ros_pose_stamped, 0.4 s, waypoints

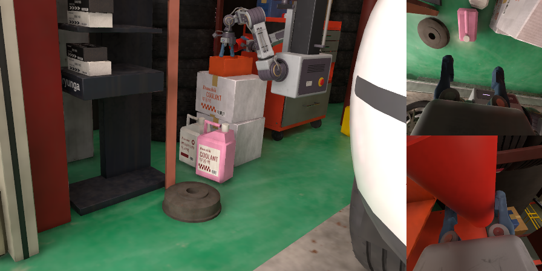R 603 -184 751, 99 -12 8, -6 16 99, 69. L 346 218 719, 0 0 -100, 0 -100 0, 72. Base. Camera -1062 1650 923, 70 -64 -32, -66 -75 6
right_pose: {position: {x: 0.6029, y: -0.1837, z: 0.7509}, orientation: {x: 0.473, y: 0.486, z: 0.445, w: 0.585}}
right_gripper: {position: 0.0694}
left_pose: {position: {x: 0.3460, y: 0.2179, z: 0.7194}, orientation: {x: -1.000, y: -0.001, z: 0.001, w: 0.001}}
left_gripper: {position: 0.0716}
base: {forward: 0.0000, left: 0.0000, turn_left: 0.000}

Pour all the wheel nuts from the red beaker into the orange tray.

right_pose: {position: {x: 0.5977, y: -0.1684, z: 0.7589}, orientation: {x: 0.384, y: 0.505, z: 0.410, w: 0.656}}
right_gripper: {position: 0.0614}
left_pose: {position: {x: 0.3465, y: 0.2174, z: 0.7193}, orientation: {x: -1.000, y: -0.001, z: 0.001, w: 0.000}}
base: {forward: 0.0001, left: 0.0000, turn_left: 0.000}
